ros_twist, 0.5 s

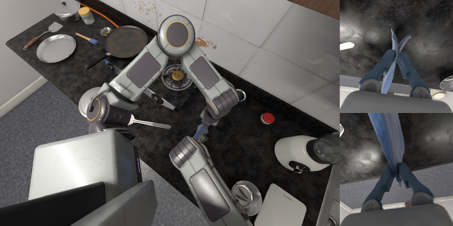R 239 80 151, 1 1 -100, 64 -77 0, 3. L 379 194 151, 1 0 -100, 64 -77 0, 3. Base. Camera 173 54 738, 8 35 -93, 97 -23 0

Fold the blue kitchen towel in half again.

right_twist: {linear: {x: -0.050, y: 0.031, z: -0.008}, angular: {x: 0.00, y: 0.00, z: 0.00}}
right_gripper: {position: 0.000}
left_twist: {linear: {x: -0.050, y: 0.030, z: -0.006}, angular: {x: 0.00, y: 0.00, z: 0.00}}
left_gripper: {position: 0.000}
cmd_vel: {linear: {x: 0.000, y: 0.000}, angular: {z: 0.000}}
